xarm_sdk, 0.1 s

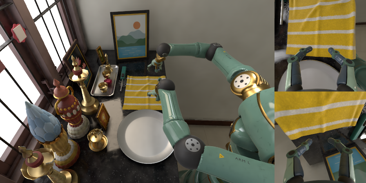R 366 -458 74, 23 -26 -94, 97 0 23, 30, tips 0 -21 97, 0 20 97. L 367 -262 75, 19 -50 -84, -97 0 -23, 30, tips 0 21 96, 0 -20 97. Camera 421 257 644, 4 -69 -72, -100 -4 -1
right.set_servo_cartesian([366.4, -458.2, 74.5, 166.0, 14.5, 86.3])
right.set_gripper_position(308)
right.move_thumb(0.0, -21.1, 96.5)
right.move_index(0.0, 19.9, 97.0)
left.set_servo_cartesian([366.8, -262.4, 74.8, -165.0, -29.1, -97.6])
left.set_gripper_position(307)
left.move_thumb(0.0, 20.8, 96.1)
left.move_index(0.0, -20.2, 96.8)

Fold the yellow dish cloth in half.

right.set_servo_cartesian([389.3, -465.0, 84.7, 164.5, 14.8, 86.0])
right.set_gripper_position(310)
right.move_thumb(0.0, -21.5, 96.6)
right.move_index(0.0, 20.9, 96.9)
left.set_servo_cartesian([389.4, -262.1, 83.9, -163.3, -28.6, -98.4])
left.set_gripper_position(310)
left.move_index(0.0, -20.4, 96.9)
